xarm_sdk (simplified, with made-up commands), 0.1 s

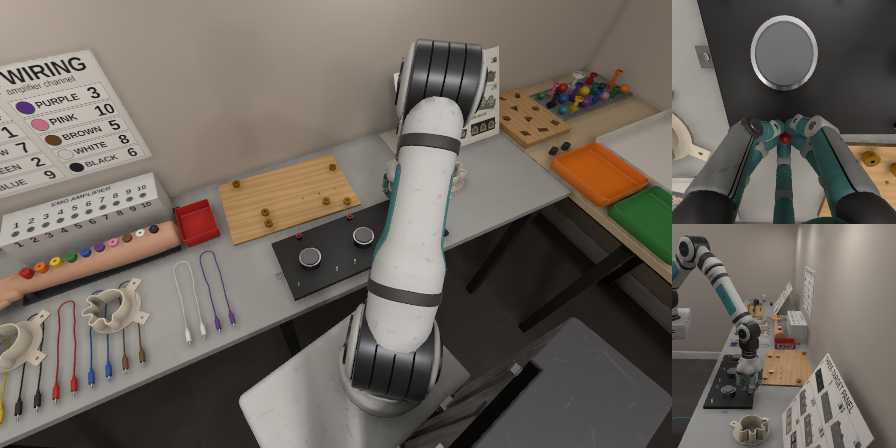R 428 -420 44, 0 0 -100, 91 41 0, 9, tips 0 -12 146, 13 -4 146, 8 11 146, -7 10 147, -12 -4 146. Base. Head -37 54. Camera 1 140 816, 47 -36 -81, -60 -80 0
arm.set_servo_cartesian([428.5, -420.1, 44.3, 179.9, -0.2, 114.4])
arm.set_gripper_position(50)
arm.move_thumb(0.0, -12.2, 146.2)
arm.move_index(12.5, -3.9, 146.1)
arm.move_middle(7.6, 10.7, 146.1)
arm.move_ring(-7.4, 10.0, 146.7)
arm.move_little(-11.5, -4.0, 145.6)
base.move(0.0, 0.0, 0.0)
head.move(-36.9, 53.6)

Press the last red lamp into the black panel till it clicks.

arm.set_servo_cartesian([428.6, -420.2, 42.1, 179.9, -0.2, 114.4])
arm.set_gripper_position(62)
arm.move_thumb(0.0, 8.5, 132.3)
arm.move_index(-14.5, 6.1, 125.1)
arm.move_middle(-8.4, -13.3, 126.0)
arm.move_ring(9.6, -14.9, 125.4)
arm.move_little(13.5, 5.0, 126.6)
base.move(0.1, -0.1, 0.0)
head.move(-36.7, 53.5)
